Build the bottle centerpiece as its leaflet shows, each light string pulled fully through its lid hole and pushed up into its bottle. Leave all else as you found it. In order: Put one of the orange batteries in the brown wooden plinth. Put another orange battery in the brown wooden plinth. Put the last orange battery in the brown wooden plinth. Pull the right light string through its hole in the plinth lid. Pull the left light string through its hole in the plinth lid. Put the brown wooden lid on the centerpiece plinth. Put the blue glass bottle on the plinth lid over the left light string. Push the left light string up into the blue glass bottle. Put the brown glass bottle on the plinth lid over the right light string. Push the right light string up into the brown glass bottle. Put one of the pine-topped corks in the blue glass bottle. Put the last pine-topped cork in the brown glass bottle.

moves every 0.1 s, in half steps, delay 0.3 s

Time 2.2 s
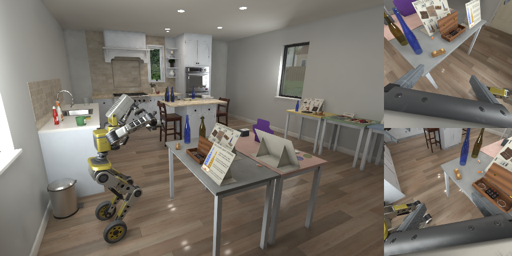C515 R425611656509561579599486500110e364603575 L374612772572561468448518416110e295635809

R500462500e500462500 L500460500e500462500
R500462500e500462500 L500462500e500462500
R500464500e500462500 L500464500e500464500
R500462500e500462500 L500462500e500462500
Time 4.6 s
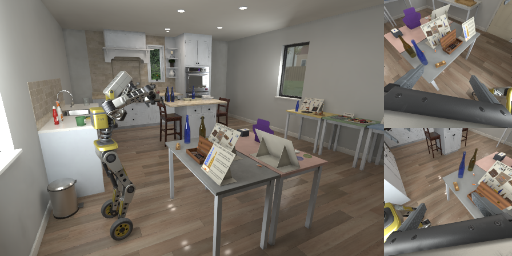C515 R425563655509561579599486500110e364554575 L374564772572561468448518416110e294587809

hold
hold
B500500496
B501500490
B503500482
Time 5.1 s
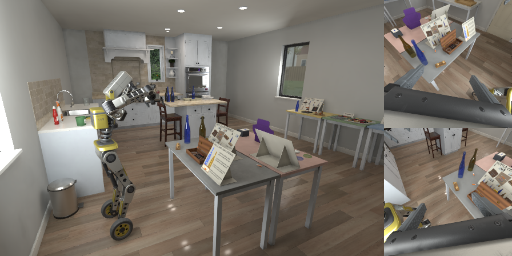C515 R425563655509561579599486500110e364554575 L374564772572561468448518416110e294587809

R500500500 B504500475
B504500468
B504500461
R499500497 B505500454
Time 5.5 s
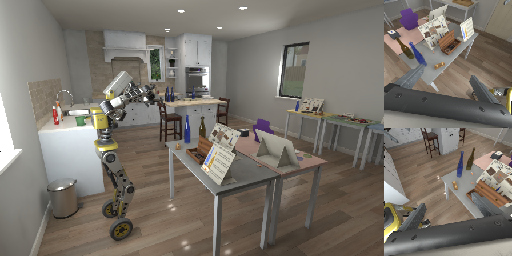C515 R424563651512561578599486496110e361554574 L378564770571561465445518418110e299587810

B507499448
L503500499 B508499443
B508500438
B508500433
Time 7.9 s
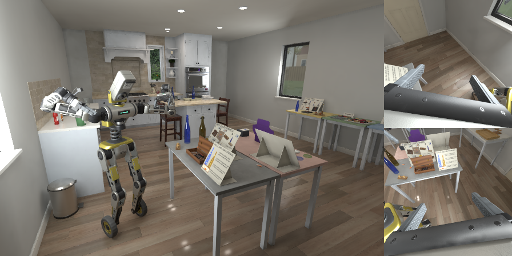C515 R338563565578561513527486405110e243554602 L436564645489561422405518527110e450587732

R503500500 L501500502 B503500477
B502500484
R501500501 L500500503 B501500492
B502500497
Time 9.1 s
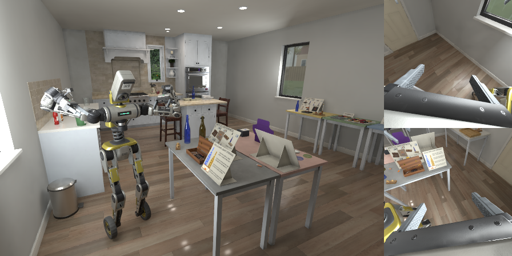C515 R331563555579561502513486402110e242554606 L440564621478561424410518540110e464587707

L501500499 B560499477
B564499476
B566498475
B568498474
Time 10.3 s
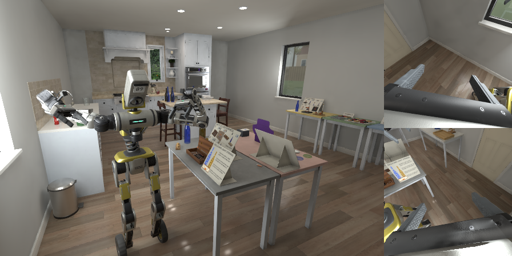C515 R356563494578561484492486401110e279554564 L476564534462561431421518559110e518587615

B545499483
B538500485
L501500503 B531500488
B524500491
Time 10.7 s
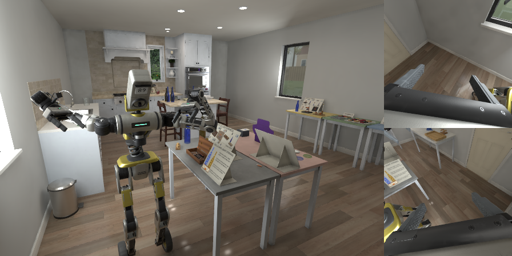C515 R360563475577561480485486402110e288554549 L483564508458561433425517564110e530587585

B516500494
B508500497
B503500501
B506500506
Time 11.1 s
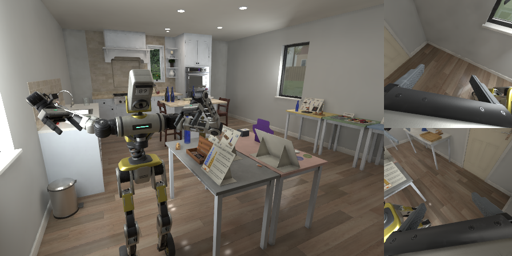C515 R362563464576561477482486403110e294554540 L486564493455561435427517566110e537587565

B513500511
B520500516
B526500522
R503500499 B532501527
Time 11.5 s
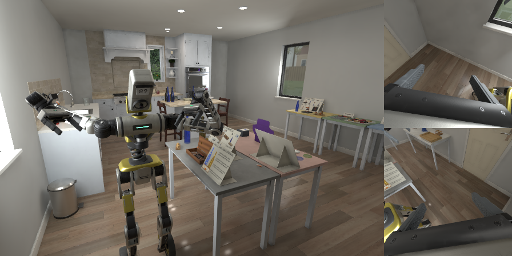C515 R365562462576561478483485402110e296554535 L488563492457561434426518565110e538587564

B538501532
B543501536
L503500499 B548502540
R501500498 B553502544
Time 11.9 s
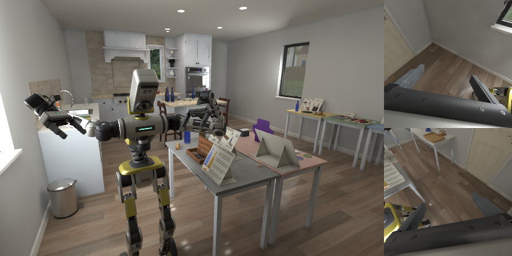C515 R380563446578561484491485401110e305554514 L501563487462561431421518559110e545587563

B557503548
B560503551
B563503554
B566503556
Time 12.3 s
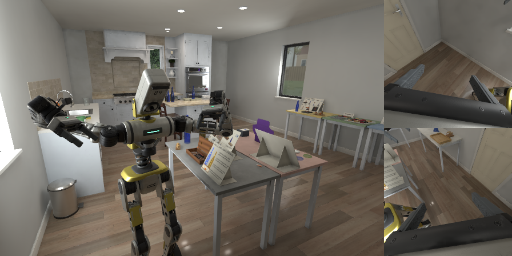C515 R405563426579561493503486401110e319554489 L520563480470561427415518549110e553587561

B568504558
B570504560
B571504561
B572504560
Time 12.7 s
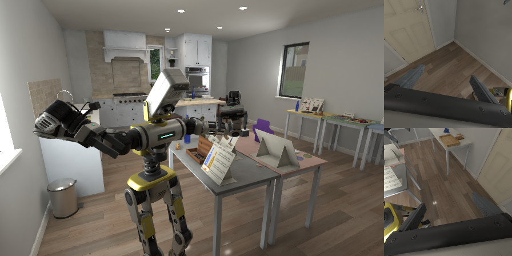C515 R449563399579561509522486403110e357554441 L551563475485561422407518532110e570587561

B571504560
B570504560
B569504559
B567503557
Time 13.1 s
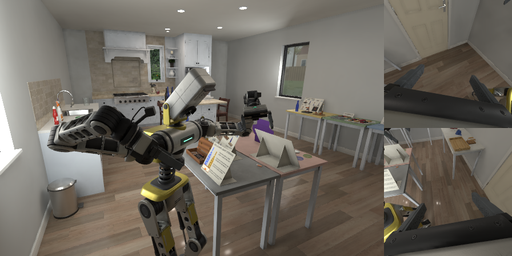C515 R497563382576561523539486409110e398554406 L583563475500561421403518514110e585587563

B565503555
B562503552
B558503549
B554502546
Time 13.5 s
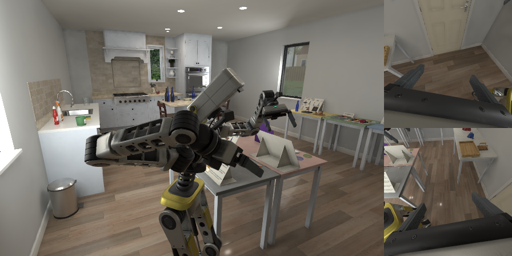C515 R544563374570561536555486418110e442554380 L612564482514561422402518497110e598587568

B550502543
B545502538
B540501534
L498500500 B534501529
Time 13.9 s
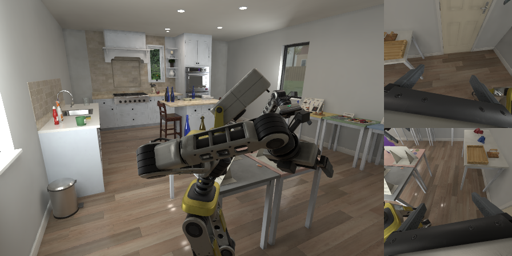C515 R578563374565561545565486425110e473554369 L632564489523561425403518484110e607587573

B528501524
B522500519
B516500514
R496500498 L498498498 B510500508
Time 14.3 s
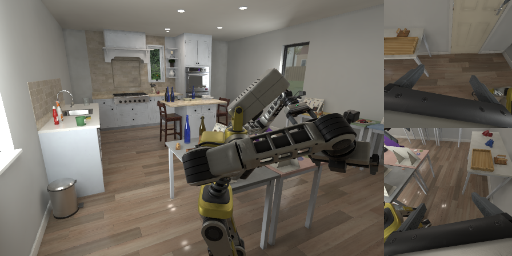C515 R607563378560561552573486433110e507554360 L649564498531561428405517474110e615587579

hold
hold
hold
hold
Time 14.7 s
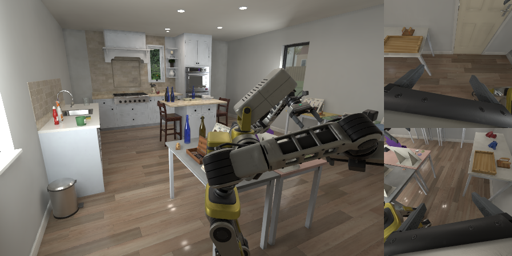C515 R615563379558561553574486435110e515554358 L653564500533561428406517471110e617587580

L502502500
hold
hold
L500504504500498502487
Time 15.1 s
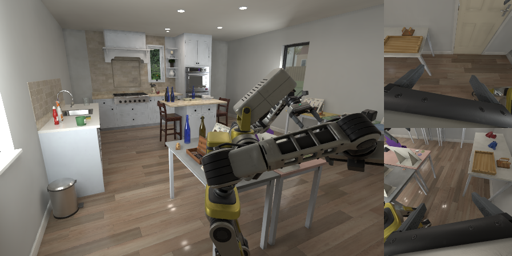C515 R614563379559561553574486435110e515554358 L652563500533561428406518471110e617587580

L506522528495486514500
L513544555490472527490
L517560579487460537500
L520570591488454543494
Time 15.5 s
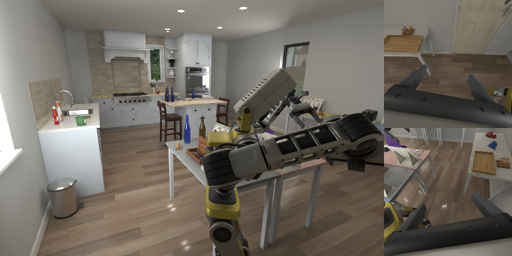C515 R614563379559561553574486435110e515554358 L653566502534562429407513467097e615588582

L518574595488450545500
L516574597488448543494
L512576597489448541500
L512576597491448541495
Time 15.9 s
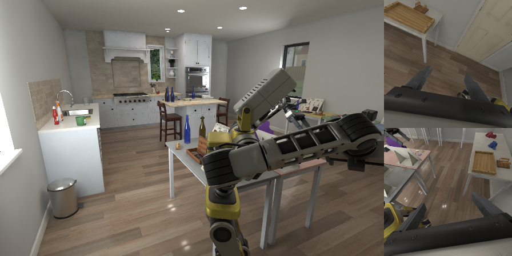C515 R614563379559561553574486435110e515554358 L657578519536566434420485441082e602591591

L510576597493446539500
L507578600495444537494
L503576600495444537500
L501576600497444534495e476466498
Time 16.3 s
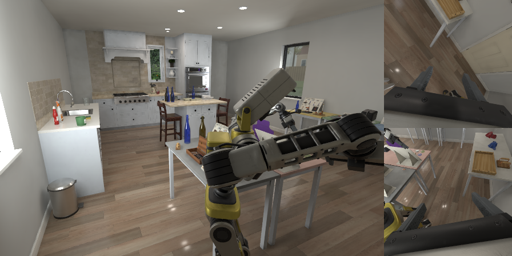C515 R614563379559561553574486435110e515554358 L660595540539573444459459419071e581583600

L499578600499444532500e486476497
L495578601501444532495e494484499
L491578601503442532500e502490498
L489576601505442530495e508498499
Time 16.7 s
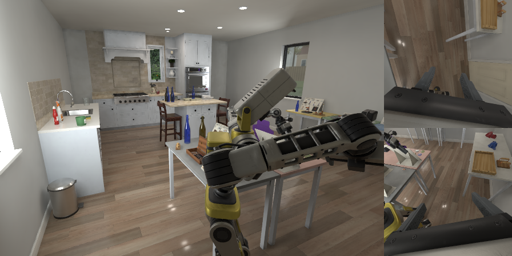C515 R614563379559561553574486435110e515554358 L661615565538584460515452413060e570567601

L485576602506442528500
L481574602508442525494
L476574600512440525500
L474572601514440523500
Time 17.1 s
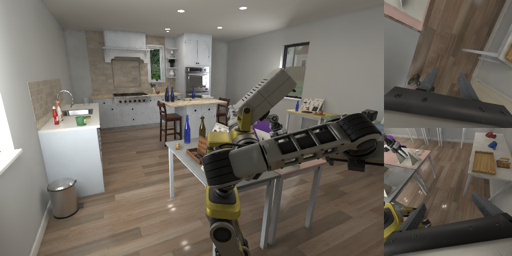C515 R614563379559561553574486435110e515554358 L659632588531593479560463429050e571567601

L471572603516442521500
L468570601518442521500
L466570599520442518500
L464572597521444516500
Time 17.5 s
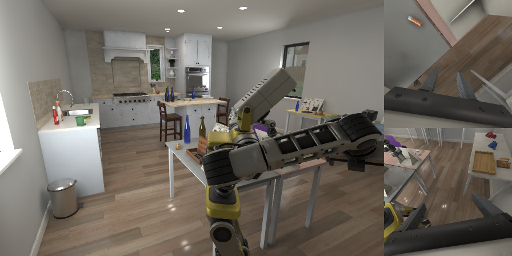C515 R614563379559561553574486435110e515554358 L654648611519598500591482462044e574573602

L466576591523450514500
L473576579521458512500
L483570556515472507500
L491558533510486503500
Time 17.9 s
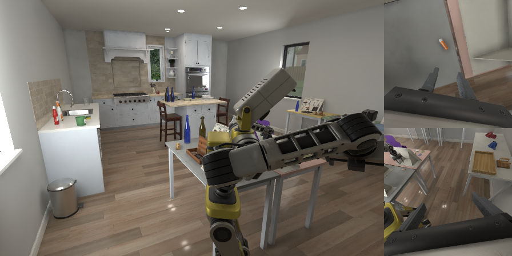C515 R614563379559561553574486435110e515554358 L646664632502598520600497501044e579589600

L497532514
hold
L502500500
hold
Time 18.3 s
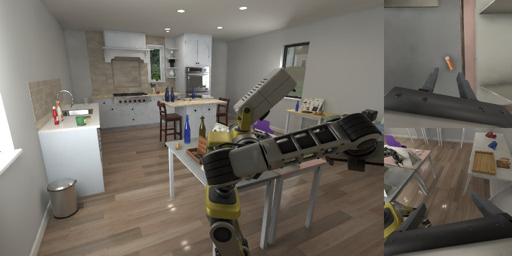C515 R614563379559561553574486435110e515554358 L643676641496596527599500516044e584600597

L500504502500500500496
L501526510500496500500
L502548518500492500500
L502556520500490500500
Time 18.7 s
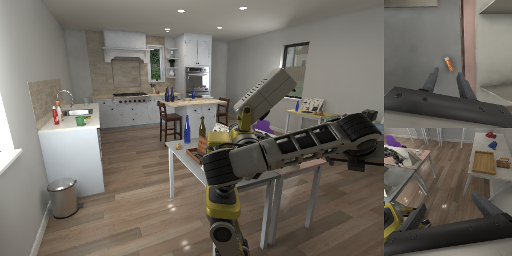C515 R614563379559561553574486435110e515554358 L643677641496596527599500515040e584600597

L500552518500492500500
L499544514
L499536510502500500503
L501522506502500500500
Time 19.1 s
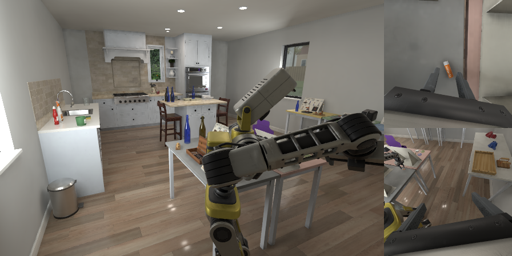C515 R614563379559561553574486435110e515554358 L643686645494596527598500521040e590607592

L500510502500500500496
hold
hold
L500500502500500500462
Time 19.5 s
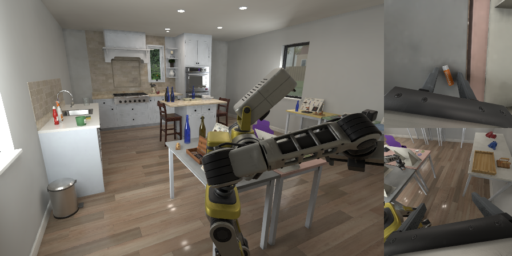C515 R614563379559561553574486435110e515554358 L643693647494596527598500522043e599611586

hold
hold
hold
hold
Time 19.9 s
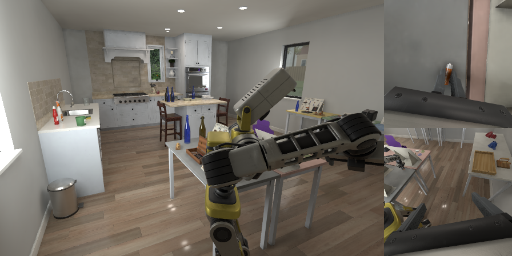C515 R614563379559561553574486435110e515554358 L643693647494596527598500522013e600611585

hold
L501478492
L505456484500502498500
L507448467500506496500
L514448449499512494500
L520448432499518490500
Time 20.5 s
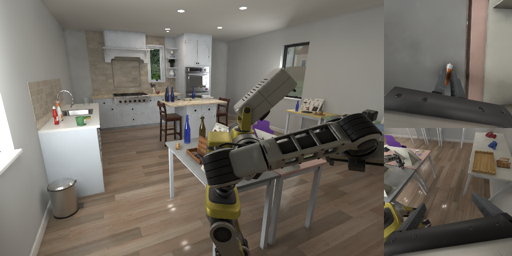C515 R614563379559561553574486435110e515554358 L643688645494596527598500521013e593609590

L527450411497526488500
L529454397497532486500
L531456391497534484500
L531458389497536484500
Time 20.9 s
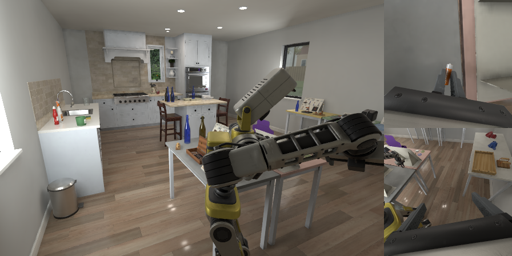C515 R614563379559561553574486435110e515554358 L647677630505596527599493507013e580597598

L529458389497536484500
L529460389496536482500
L531460389496538482500
L531458389496538482500
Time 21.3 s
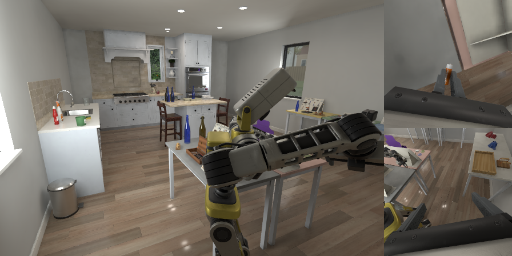C515 R614563379559561553574486435110e515554358 L653669609520595523597483484013e577587601

L529458389498538482500
L529458389498538482500
L529458389496538482500
L527458389498538482500
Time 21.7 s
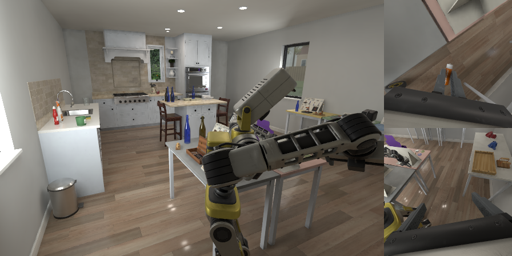C515 R614563379559561553574486435110e515554358 L659660585538592513586470459013e576580601

L527458387498538482500
L527456387498538480500
L527456389498538480500
L525454389498538482500
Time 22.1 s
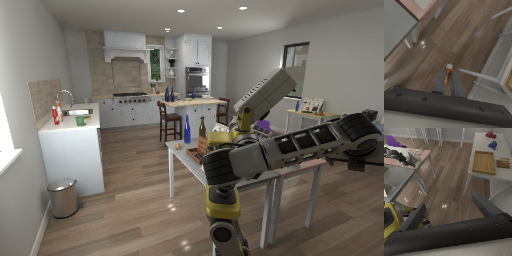C515 R614563379559561553574486435110e515554358 L664651560552586499566459436013e577586601

L525454389498538482500
L525456389498538482500
L525454389498538482500
L525454389498538482500e562538455
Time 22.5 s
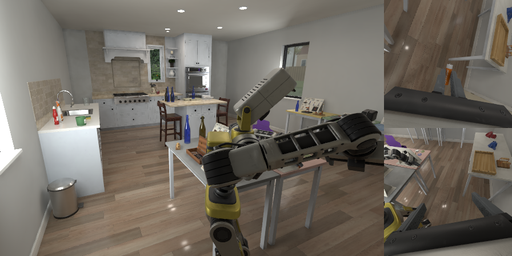C515 R614563379559561553574486435110e515554358 L669641535560577481538451422013e583601597

L525454389498538482500e564528452
L525452391498538482500
L523454396498538482500
L517466420499528486500
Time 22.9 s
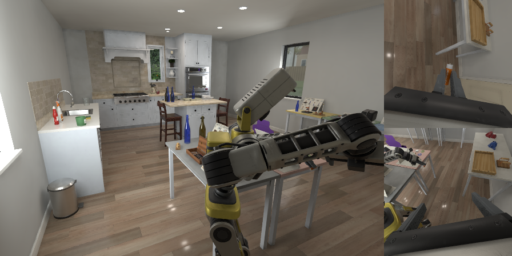C515 R614563379559561553574486435110e515554358 L675629507562568460503447415013e599614584

L507484463499512494500
L501496494
hold
hold
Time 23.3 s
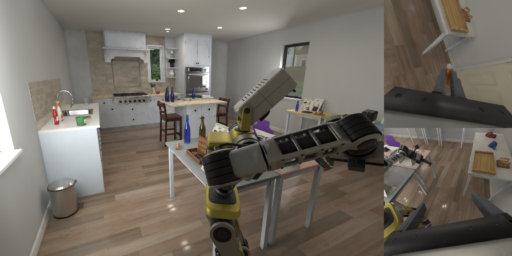C515 R614563379559561553574486435110e515554358 L679622490559562448481448417013e609616575

hold
B499500499
B494500495
B484500488
L496498500500500498500 B471501478
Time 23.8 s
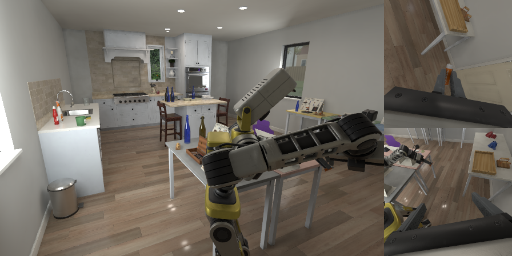C515 R614563379559561553574486435110e515554358 L678622491558562447481447417013e609616575

L496496498 B460501470
B451501463
R496500499 B445502457
B440503453
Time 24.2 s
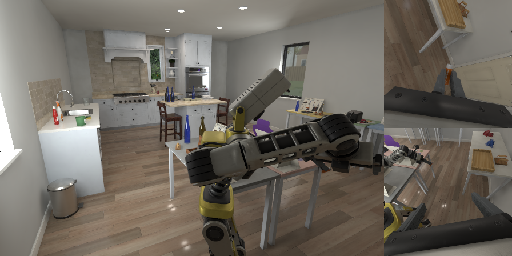C515 R597563376562561550570486430110e496554362 L668622484555561444476447418013e604616572

B437503451
L498500500 B436503451
B438503452
L500500500 B442503455
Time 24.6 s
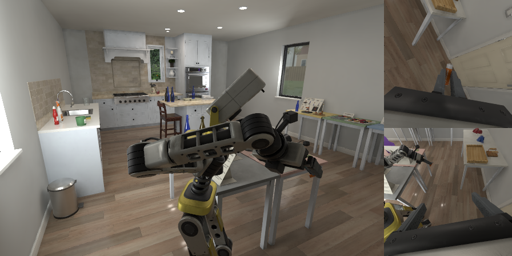C515 R562563374567561542561486422110e466554371 L646622472548561438466447422013e595616568

B448502460
B457501466
B466501473
L503502501 B477501481
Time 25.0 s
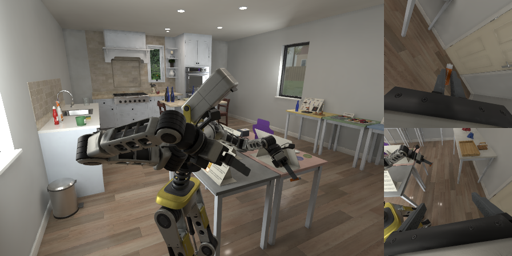C515 R516563379573561531548485413110e416555393 L615622462538561431454448428013e578616565

R507500501 L504502503 B489500491
R506500499 B498500495
B501500488
B500500475
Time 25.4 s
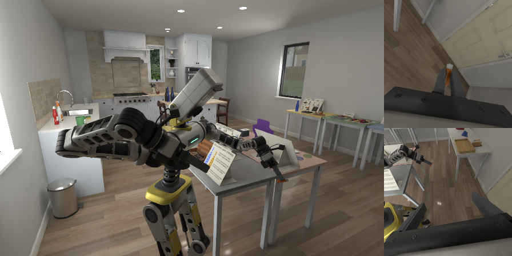C515 R500562382575561526543485411110e401554402 L603622460534561428450447431013e573616564

L497498499 B499500463
R496500500 B499500452
L499500498 B500500443
L499500498 B500500436
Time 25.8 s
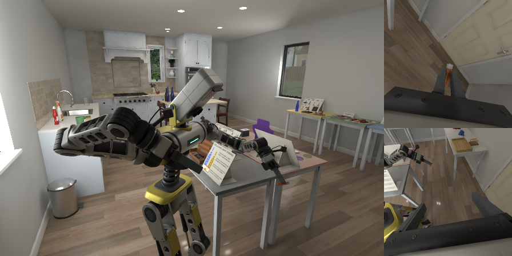C515 R495563381576561522538486409110e398554405 L602622453530561427446447434013e575616560

R497500500 B500500430
B500499426
B500499425
L499500499500502500500 B500500426
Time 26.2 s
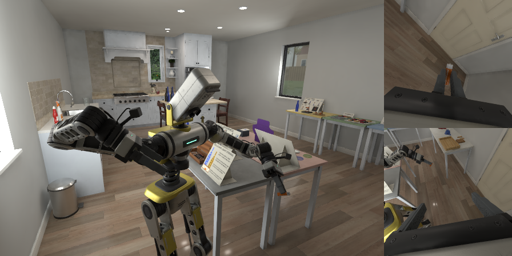C515 R470563379579561506518486403110e379555425 L590622427514561422434447447013e587616536

B500501428
B500500433
L502500501 B500500440
B500500448
